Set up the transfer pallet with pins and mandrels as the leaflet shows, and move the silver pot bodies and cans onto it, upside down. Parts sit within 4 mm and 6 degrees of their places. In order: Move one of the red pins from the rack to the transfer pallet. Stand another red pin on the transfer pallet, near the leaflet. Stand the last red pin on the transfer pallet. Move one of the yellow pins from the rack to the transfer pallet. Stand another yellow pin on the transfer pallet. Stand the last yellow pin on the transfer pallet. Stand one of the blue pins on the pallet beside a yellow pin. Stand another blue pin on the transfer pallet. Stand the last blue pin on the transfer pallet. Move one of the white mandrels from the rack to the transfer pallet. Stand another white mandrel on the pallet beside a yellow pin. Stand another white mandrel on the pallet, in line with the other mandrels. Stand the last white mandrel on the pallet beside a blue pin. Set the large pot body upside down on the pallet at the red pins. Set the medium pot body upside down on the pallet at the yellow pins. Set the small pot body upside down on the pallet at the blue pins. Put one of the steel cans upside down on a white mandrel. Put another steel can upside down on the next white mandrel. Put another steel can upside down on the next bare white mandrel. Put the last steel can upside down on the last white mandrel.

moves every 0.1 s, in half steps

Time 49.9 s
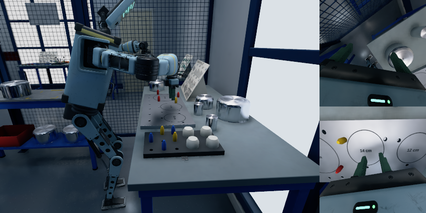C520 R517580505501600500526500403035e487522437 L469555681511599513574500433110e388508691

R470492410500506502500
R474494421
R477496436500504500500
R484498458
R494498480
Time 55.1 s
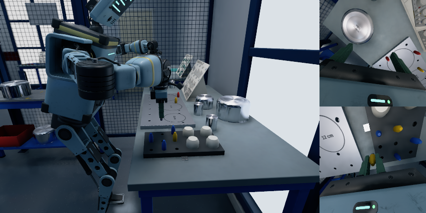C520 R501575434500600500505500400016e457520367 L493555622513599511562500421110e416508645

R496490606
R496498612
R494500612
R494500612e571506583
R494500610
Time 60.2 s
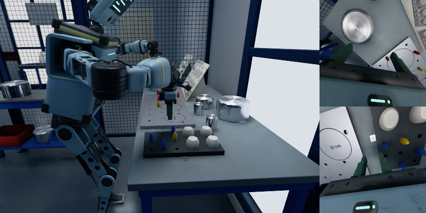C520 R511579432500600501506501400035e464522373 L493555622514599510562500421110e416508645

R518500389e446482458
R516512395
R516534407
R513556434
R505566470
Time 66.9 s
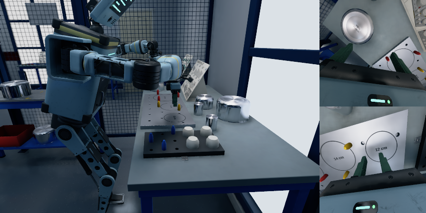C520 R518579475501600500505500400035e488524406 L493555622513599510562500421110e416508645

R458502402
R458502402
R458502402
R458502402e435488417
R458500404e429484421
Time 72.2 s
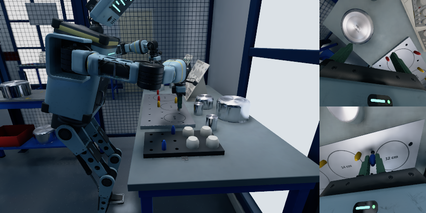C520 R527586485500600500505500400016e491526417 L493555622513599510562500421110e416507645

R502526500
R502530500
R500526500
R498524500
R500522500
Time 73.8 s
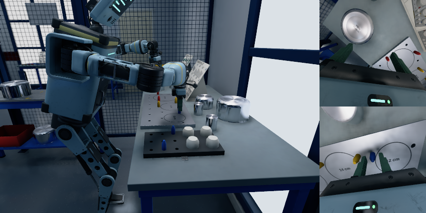C520 R527587485501600500505500400035e491529417 L493555622513599510562500421110e416507645

R486434453e494460450
R479454425
R476476409
R472498401
R474502399
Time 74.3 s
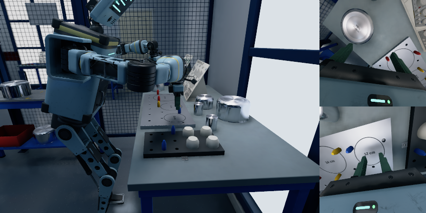C520 R521579463501600500505500400035e484523398 L493555622513599510562500421110e416508645

R474500399
R472500401e443490420
R472502401e439486426
R472500399
R472500399
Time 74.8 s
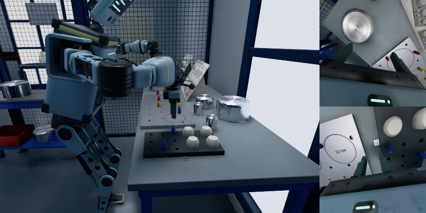C520 R514579435501600500505500400035e468521376 L493555622514599510562500421110e416507645

R472502399
R474500401
R472500401
R472502399
R472502399
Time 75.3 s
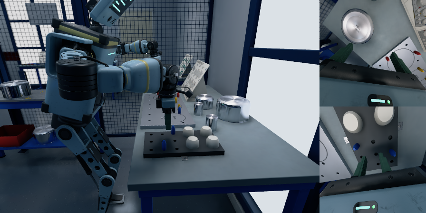C520 R506579408501600500505500400035e447518362 L493555622513599510562500421110e416507645

R476516407
R479540423
R486558447
R495562476
R500548496
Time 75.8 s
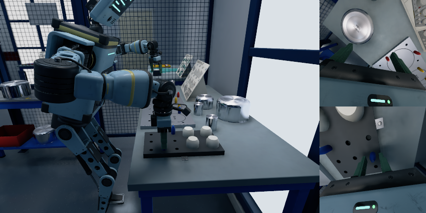C520 R502592394500600500505500400035e436518357 L493555622513599510562500421110e416507645

R502524502
R500506502
hold
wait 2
R500500500500500500465
hold
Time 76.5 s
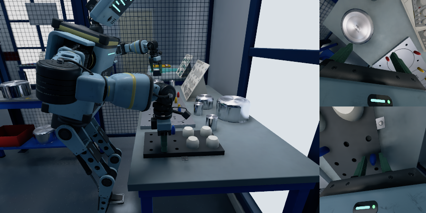C520 R503593394501600500505500400034e437519358 L493555622513599510562500421110e416507645

hold
hold
hold
hold
R500484500
R500452500
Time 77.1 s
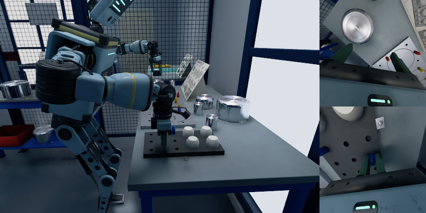C520 R503592394501600500505500400016e437519358 L493555622513599511562500421110e416507645

R500426512
R499418532
R498434560e526486507
R499462586
R500486602
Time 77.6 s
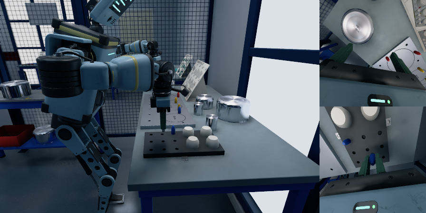C520 R502575406501600500505500400016e441515359 L493555622513599511562500421110e416508645

R500498608
R498502608
R498500608
R498500608e576508551
R500500608e576506557
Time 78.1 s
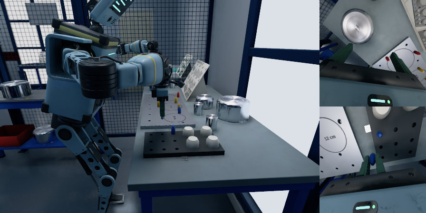C520 R502575435500600500505500400016e461519370 L493555622513599511562500421110e416508645

R500498608e575508565
R498500608e571510571
R498508604
R500520600
R499538576
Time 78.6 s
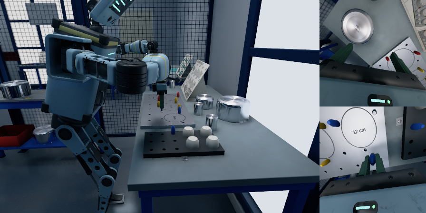C520 R501577463500600500505500400016e479523390 L493555622513599511562500421110e416507645

R498552538
R500548510
R500524500
hold
R500500500
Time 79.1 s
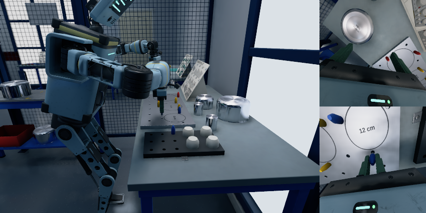C520 R501585468500600500505500400016e481528394 L493555622513599511562500421110e416507645

hold
hold
R498512498
R498524500
R500528500
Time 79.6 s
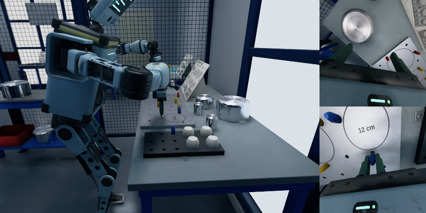C520 R501588468500600500505500400016e481529394 L493555622513599510562500421110e416508645

R500526500
R500524500
R500522500
R500512500
hold
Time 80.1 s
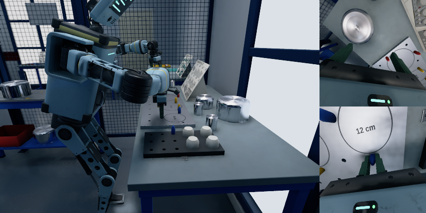C520 R501593468500600500505500400016e480532394 L493555622513599510562500421110e416507645

hold
R500504500500500500519
hold
hold
hold
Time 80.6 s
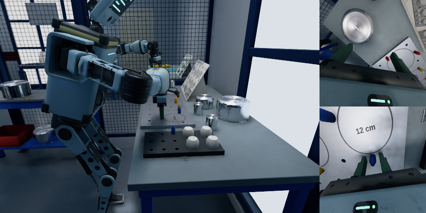C520 R501594468500600500505500400035e480532394 L493555622513599510562500421110e416508645

R500482500e504484498
R500452498
R505434482
R512436454
R519454431
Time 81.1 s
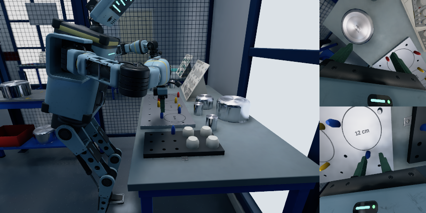C520 R503581462501600500505500400035e479525390 L493555622513599510562500421110e416508645

R523478415
R528496407
R528500405e450484444
R526500405
R526502405
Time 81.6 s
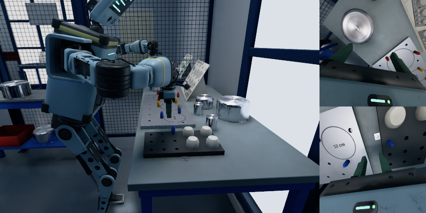C520 R510579437500600500505500400035e467521375 L493555622513599510562500421110e416508645

R523518415
R521542431
R514560455
R507562480
R502546496
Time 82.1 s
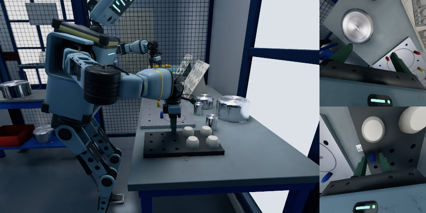C520 R514592424500600500505500400035e460524370 L493555622513599510562500421110e416508645

R500522502
hold
hold
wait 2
R500502500500500500465
hold
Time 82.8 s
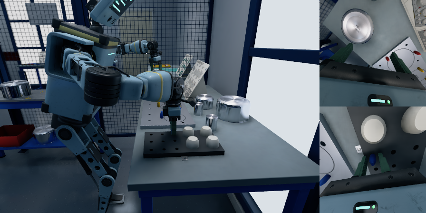C520 R514593424501600500505500400025e460525370 L493555622513599510562500421110e416508645

hold
hold
R500484502
R500458502e500478496
R502432508
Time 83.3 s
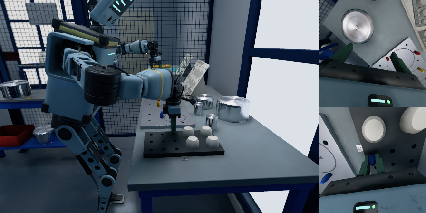C520 R514589424501600500505500400016e460523370 L493555622513599511562500421110e416508645

R509420520
R520432541
R531458565
R541480582
R545494588e567500569
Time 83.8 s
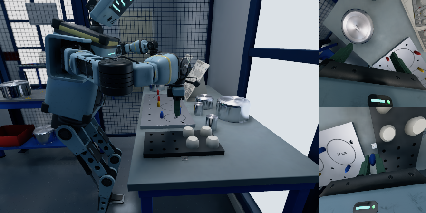C520 R520575438500600500505500400016e470520378 L493555622513599511562500421110e416508645

R543508584e559502568
R537524576
R528540555
R513550529
R504542508
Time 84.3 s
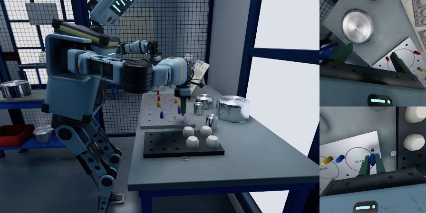C520 R528583454500600500505500400016e482524393 L494555622513599510562500421110e416508645

R500522500
hold
hold
hold
hold
R502514498
